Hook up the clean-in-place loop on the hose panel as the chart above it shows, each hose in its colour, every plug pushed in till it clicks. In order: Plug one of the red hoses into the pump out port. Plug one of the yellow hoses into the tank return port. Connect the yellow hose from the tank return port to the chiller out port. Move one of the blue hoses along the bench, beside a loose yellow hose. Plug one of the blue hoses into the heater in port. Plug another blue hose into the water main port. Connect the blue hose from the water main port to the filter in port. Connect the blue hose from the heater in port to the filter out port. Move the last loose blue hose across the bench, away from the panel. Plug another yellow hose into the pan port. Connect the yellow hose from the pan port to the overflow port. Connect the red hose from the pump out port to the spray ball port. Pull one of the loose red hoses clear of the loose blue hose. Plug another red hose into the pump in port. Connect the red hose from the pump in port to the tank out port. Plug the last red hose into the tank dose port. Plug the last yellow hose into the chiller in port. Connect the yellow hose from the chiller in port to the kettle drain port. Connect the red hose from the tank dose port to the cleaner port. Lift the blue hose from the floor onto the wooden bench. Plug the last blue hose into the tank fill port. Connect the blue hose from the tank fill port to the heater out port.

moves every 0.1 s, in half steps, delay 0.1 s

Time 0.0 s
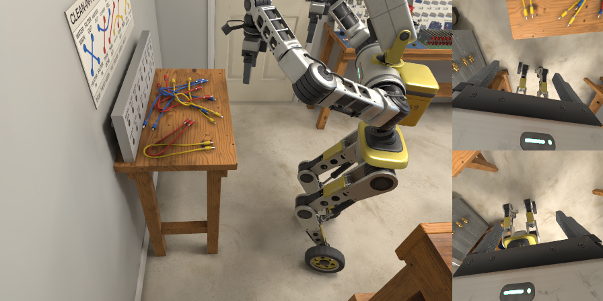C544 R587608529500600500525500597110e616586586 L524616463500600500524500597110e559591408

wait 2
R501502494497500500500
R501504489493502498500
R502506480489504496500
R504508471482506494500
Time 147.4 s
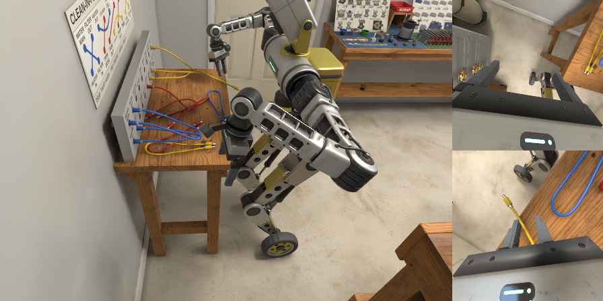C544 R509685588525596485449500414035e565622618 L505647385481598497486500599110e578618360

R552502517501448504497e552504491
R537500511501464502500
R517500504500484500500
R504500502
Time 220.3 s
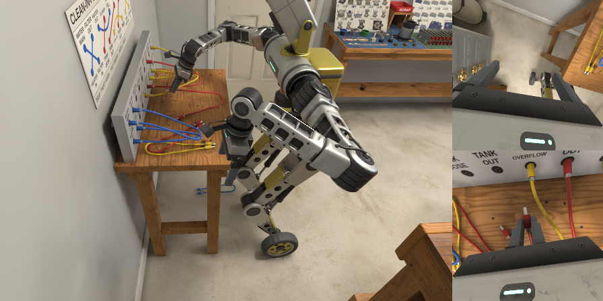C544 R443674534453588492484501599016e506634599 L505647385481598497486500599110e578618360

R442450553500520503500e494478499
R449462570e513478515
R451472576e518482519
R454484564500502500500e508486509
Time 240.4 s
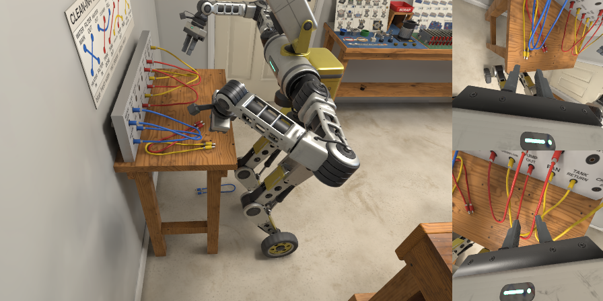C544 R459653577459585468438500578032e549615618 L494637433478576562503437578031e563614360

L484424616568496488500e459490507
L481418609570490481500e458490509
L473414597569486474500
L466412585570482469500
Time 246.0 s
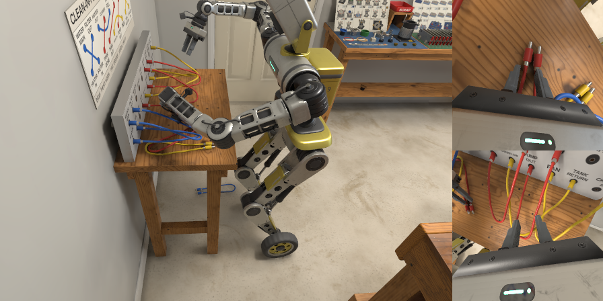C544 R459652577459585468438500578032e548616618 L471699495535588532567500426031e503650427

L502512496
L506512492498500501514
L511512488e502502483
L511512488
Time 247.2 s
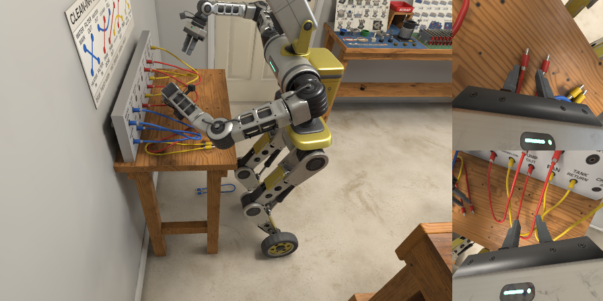C544 R459653577459585468438500578032e548616618 L474695498535588532567500426033e503649427

hold
hold
L505516506500500500497
L512530511
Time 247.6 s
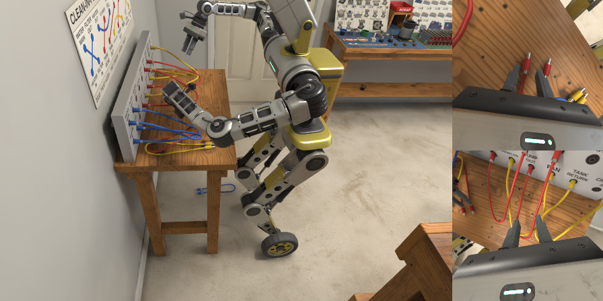C544 R459652577459585468438500578032e548616618 L475696499534588532567501426031e503649427

L515534511
L510528510
L505516506
hold
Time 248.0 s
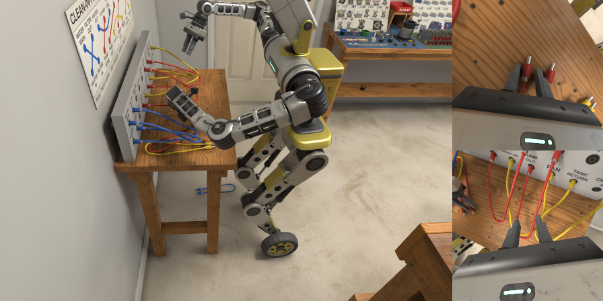C544 R459652577459585468438500578032e548616618 L477701501534588532567500426031e504652428

L501504502500500500469
hold
hold
hold
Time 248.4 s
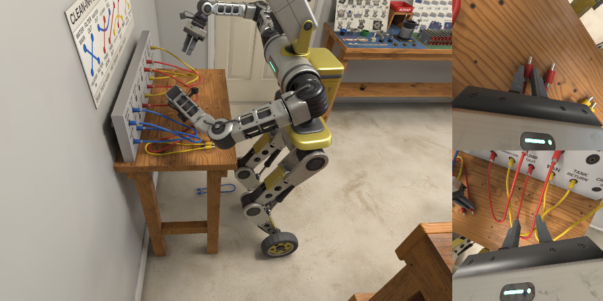C544 R459653577459585468438500578032e548616618 L477701501534589531567500426015e504652428

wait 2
L491480495
L479456487
L472436482500498500500
L473430489499492498500
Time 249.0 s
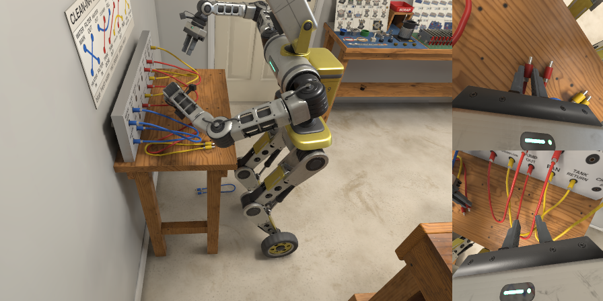C544 R459653577459585468438500578032e548616618 L473693499534588532567500426015e502648427

L476436515500476500500e487466500
L480446542500462500500
L483458555500452500500
L483466555500450500500
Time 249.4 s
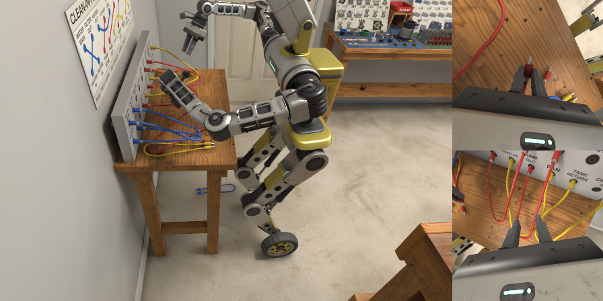C544 R459652577459585468438500578032e548616618 L469681506525589539584500446015e500643429

L486476545502448499500
L482480535501448502500
L480484526501448502500
L480484519500448500500
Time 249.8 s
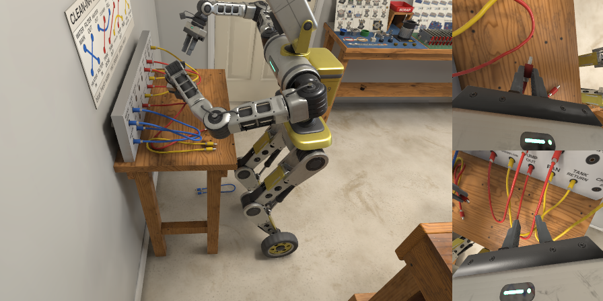C544 R459653577459585468438500578032e548616618 L465676514508588546598501481015e500642430

L477488513500448500500
L475488510500448500500e497490497
L475490507500448500500e496488498
L475490505500448500500
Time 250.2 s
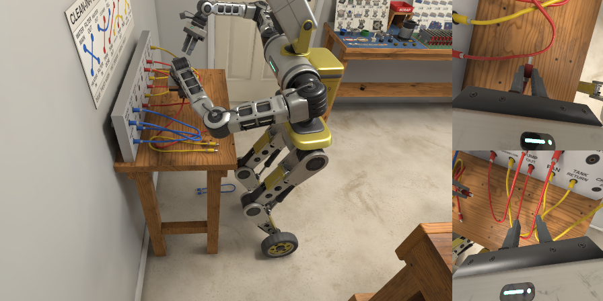C544 R459653577459585468438500578032e548616618 L460674516490588546598501520015e499641430

L477490503500452500500
L478490502500456500500
L486496501500472500500
hold
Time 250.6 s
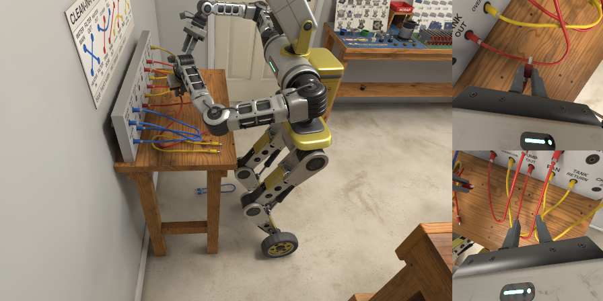C544 R459653577459585468438500578032e548616618 L455672517477588541588501548015e499640431

hold
hold
hold
hold
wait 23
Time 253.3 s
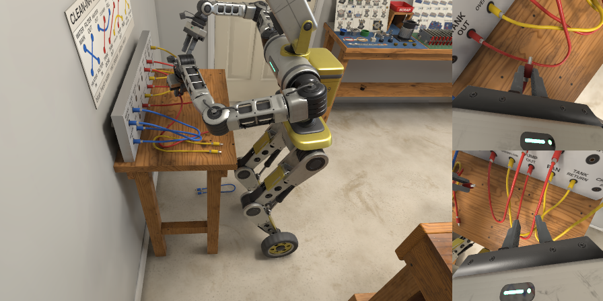C544 R459653577459585468438500578032e548616618 L455672517477588541588501548015e499640431

hold
hold
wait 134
L499500498499496498500
L486500493499482498500
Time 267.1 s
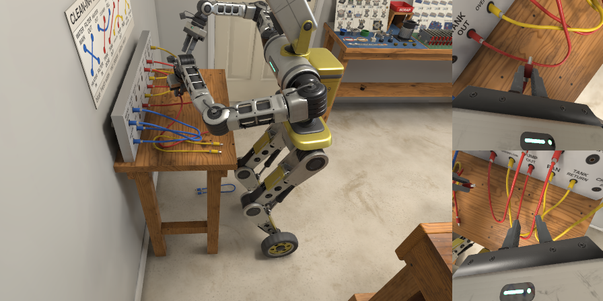C544 R459653577459585468438500578032e548616618 L455672517477588541588500548015e499639431

L473502486499464498500
L465506480499450498500
L461508475500442500500
L460510473500440500500
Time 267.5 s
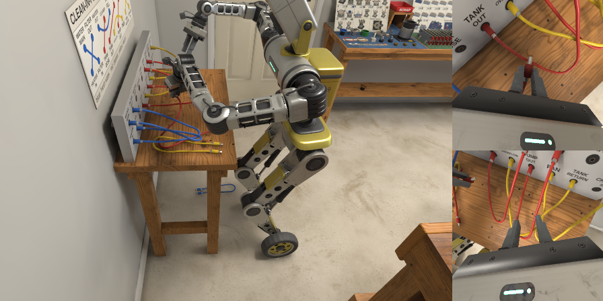C544 R459653577459585468438500578032e548616618 L449673514467589533570500571015e499639433

L459514469499440498500
L461518462499440498500
L461524452500440500500
L459536441500442500500e503506503
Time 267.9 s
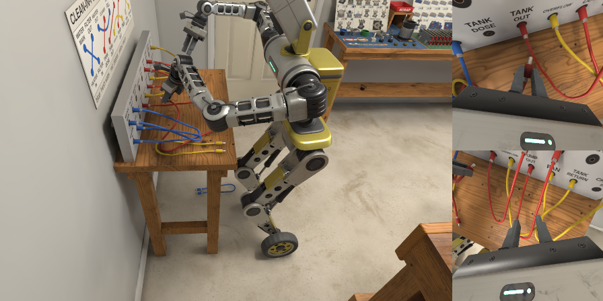C544 R459653577459585468438500578032e548616618 L441676506457589515532500595015e499640436

L457546435500444500500e503508503
L462544448500456500500e504510507
L471534467500472500500
L479518484498486501500
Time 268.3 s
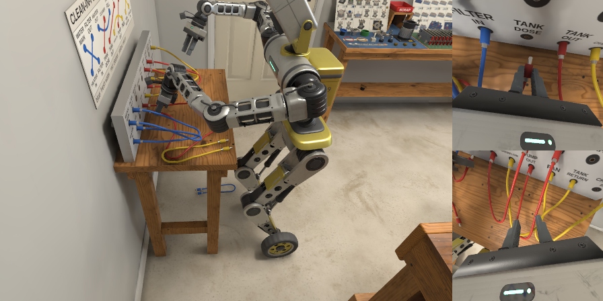C544 R459653577459585468438500578032e548616618 L432685495455589499497500600015e500642438

L485506494
L490500500
L490498500
L493500501
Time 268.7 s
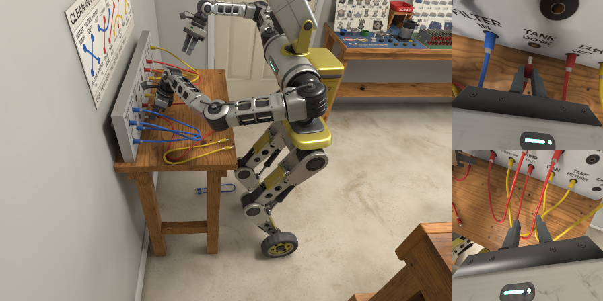C544 R459653577459585468438500578032e548616618 L429687493454589496493500600015e500641440

L494500499
L497500500
hold
hold
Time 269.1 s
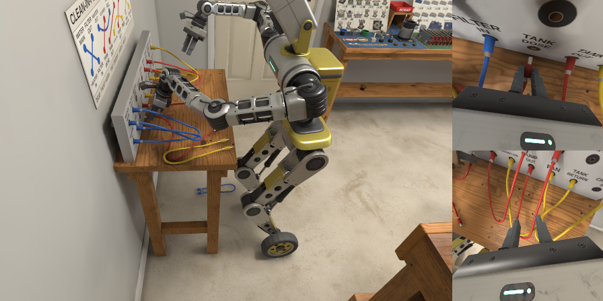C544 R459653577459585468438500578032e548616618 L428687493454589497493500600015e500641440

hold
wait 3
L491500502502500499500
L484498503
L486498501
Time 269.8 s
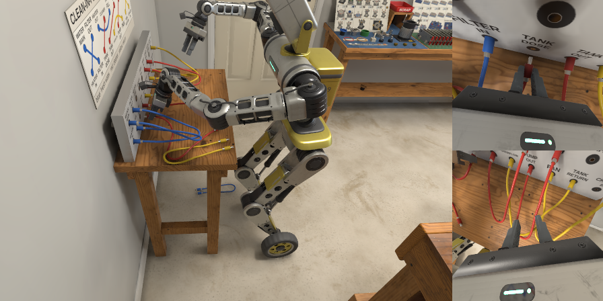C544 R459653577459585468438500578032e548616618 L427687494454589497493500600015e500640442

L490498500
L492498499
L492498499
L487500497
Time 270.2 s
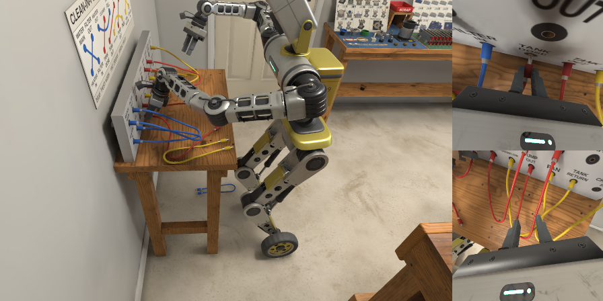C544 R459653577459585468438500578032e548616618 L424687494454589497493500600015e500639444

L485498497
L483498498
L482500500
L482498500
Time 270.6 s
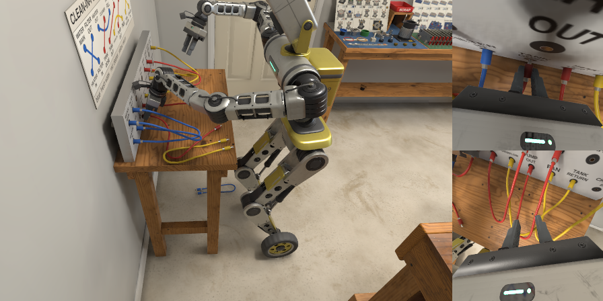C544 R459652577459585468438500578032e548616618 L421686493455589497493500600015e500638447

L482498500
hold
hold
hold
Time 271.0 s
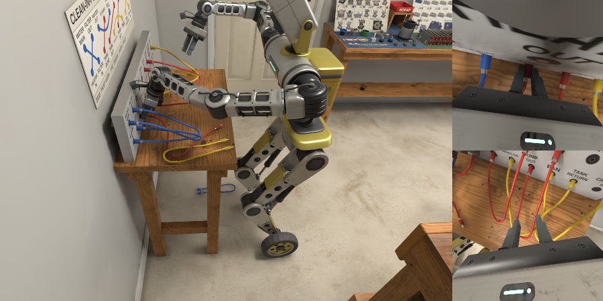C544 R459652577459585468438500578032e548616618 L420686493456590497493500600015e500637449

L498498501
L504498502
L506498501
hold
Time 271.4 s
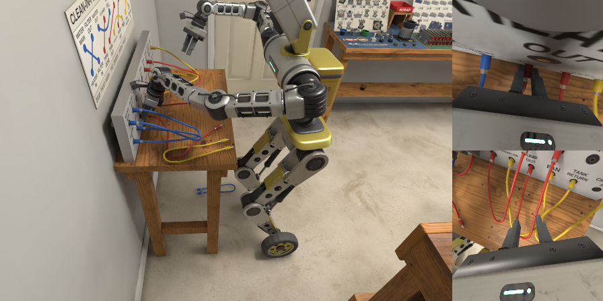C544 R458653577459585468438500578032e548616618 L420687493454589497493500600015e500638447

hold
L504498502500500500515
L504494502
L517472502
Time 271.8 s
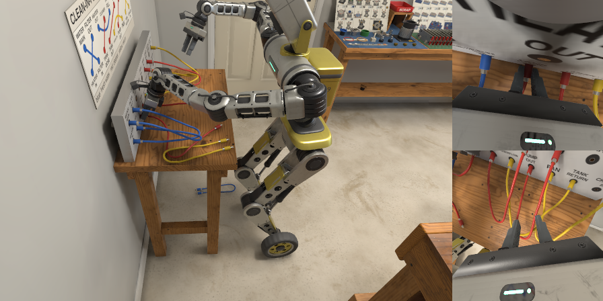C544 R458653577459585468438500578032e548616618 L420686493454589497494500600030e500638447

R502502496500496500500 L530448499
R510506474502482499500 L545424492e490478446
R519512448502468499500 L557412484
R526518424502456499500 L562408478
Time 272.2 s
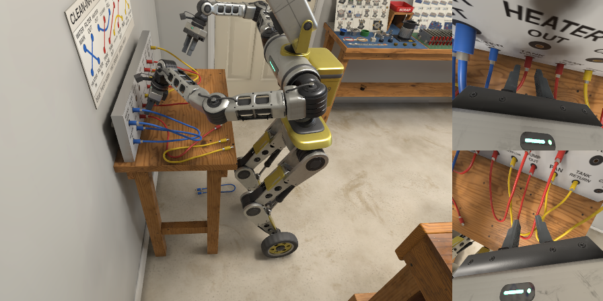C544 R460653573462586464431500573032e547616618 L428673492454589497494500600030e498634436

R530522413500448500500 L563412469500504497500
R532524409500444500500 L565430447500514500500
R534526410502444499500 L565450421500524503500
R534526415502444499500 L561470401500532503500
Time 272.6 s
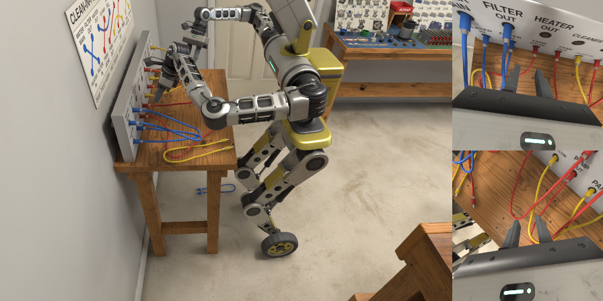C544 R466658555479586453409500541032e538620617 L442657484453588501501499600030e499632419

R533526421502444499500 L558482391500536503500
R533524421502444499500 L557490386500538503500e566512366
R534520418500444500500 L557492386500538503500e579506373
R534520415500444500500 L560492391501538502500
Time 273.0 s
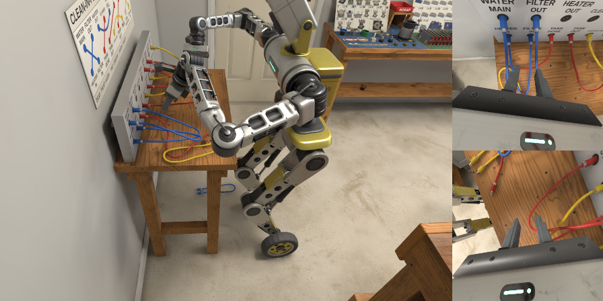C544 R473664537500587450400500500032e524626612 L454653460452586514527500596030e512635391

R534522415500444500500 L563490394501538502500
R532522417502444499500 L563488394501538502500
R532522417503444500500 L562486392503538503500
R532522419501446502500 L563486394503538503500
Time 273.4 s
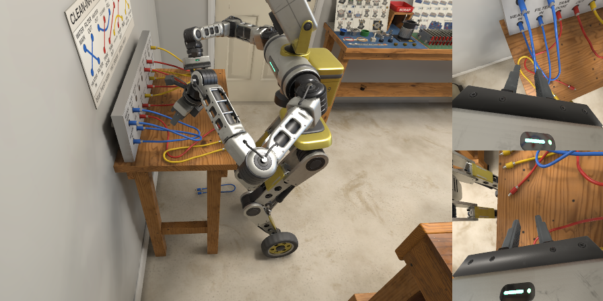C544 R481668519521587455409501459032e507633600 L467650437456585528553500585030e536635370

R532524422500446500500e433522425 L566484394503538503500
R530528423500444500500 L566486394503538503500
R529530422500444500500 L565490393503536503500
R531528421501446502500 L556492405503532503500
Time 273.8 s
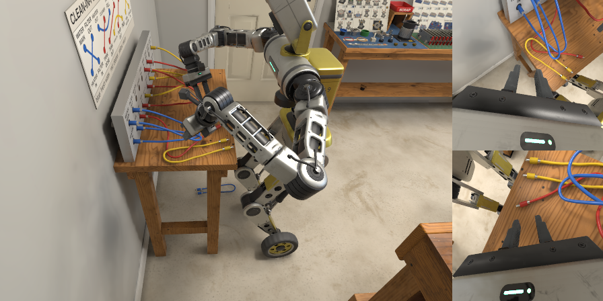C544 R487674501537587468434501425032e493639582 L481647414463583541574500567030e564627360

R532524422501446502500 L543492426501524502500
R530524423498444501500 L524496460500514500500
R527524423498444501500
R527524423501446502500
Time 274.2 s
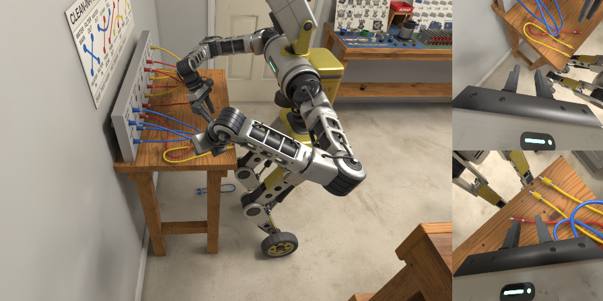C544 R494680484547587486470501405032e485642558 L488646401468582547583500556030e573622360

R526524424500446503500e489496382
R527524423498444501500e499492382
R527522423498446501500
R525518433498452501500
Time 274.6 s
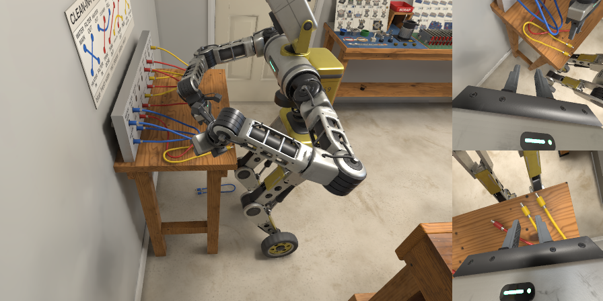C544 R500685468548588506512501401032e485641532 L488646402469583547583500556030e573622360

R519512448498462501500
R511506470498478501500 L500500500
hold
hold
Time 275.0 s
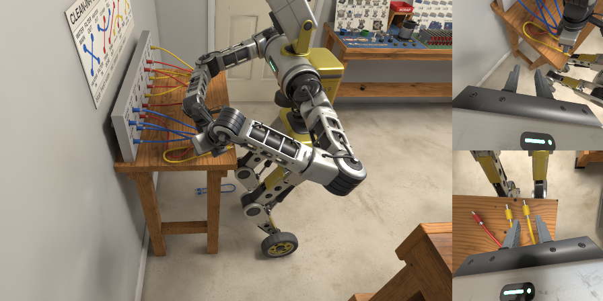C544 R503687458544588517535500406032e487641521 L488646401469583547583500556030e573622360

hold
R505520503500502500497
R513540510
R520550515500502500507
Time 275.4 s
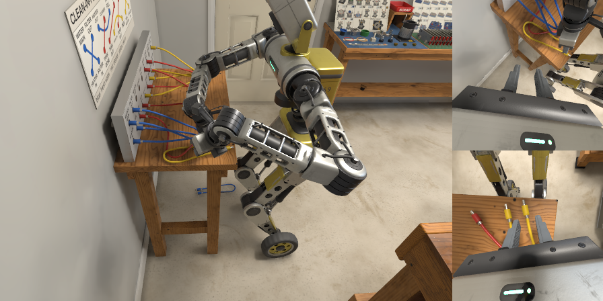C544 R504690459544588517534500406029e488643522 L488646401469583547583500556030e573622360

R521548513
R519542510
R514534507
R508520504
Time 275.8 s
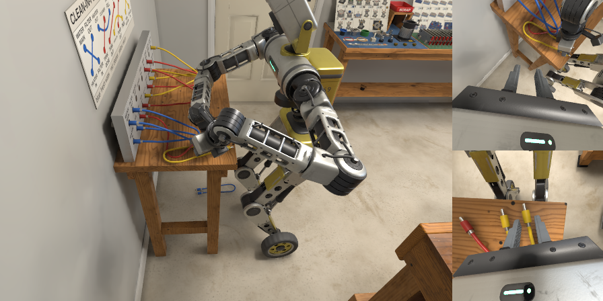C544 R508700461544588516533501406029e489648525 L488646401469583547583500556030e573622360

hold
hold
R501502502500500500472
hold
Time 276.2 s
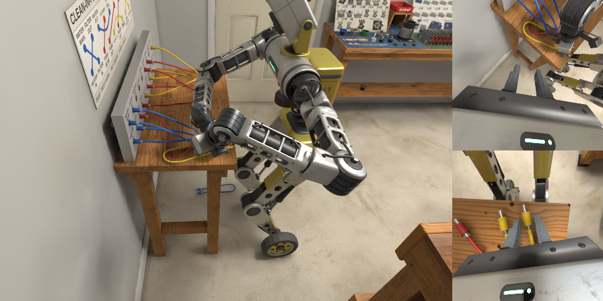C544 R508701462544588516533500406020e489649525 L488646402469583547583500556030e573622360

hold
hold
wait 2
R503472500501500502500
R505442503500498503500e487470503
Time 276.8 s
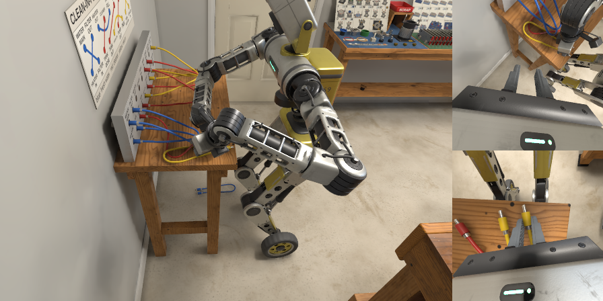C544 R509699462544588516533501406016e489648525 L488646401469583547583500556030e573622360

R503426513498496504500e480458514
R499428530498494504500e476448527
R493446555498490504500e475452549
R489466579498486504500e481470568
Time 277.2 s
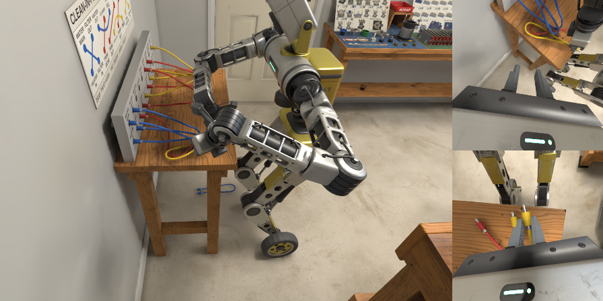C544 R509685468540590516538500407016e484638531 L488646401468583547583500556030e573622360

R486482590498484504500e485476580
R480488592498484504500e489466584
R477490592499486506500e495464585
R477488592499488506500e501470587
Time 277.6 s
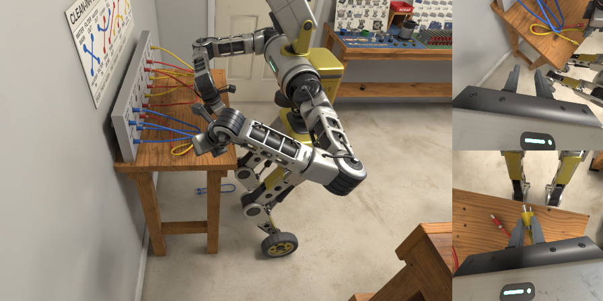C544 R505681488534592519548500412016e481632550 L488646401469583547583500556030e573622360

R480486589498490504500
R480484586498492504500
R477486586497496505500
R477488589497498505500
